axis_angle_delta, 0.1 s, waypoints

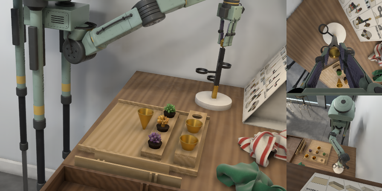R 811 111 283, 0 0 -100, 78 -62 0, 25. Base. Camera 771 -1388 619, -17 91 -39, 97 22 9

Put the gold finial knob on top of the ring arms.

position: 0.0 0.0 0.0; rotation: 0.02 0.02 1.00 0.8; gripper: 1.9
base: 0.0 0.0 0.0
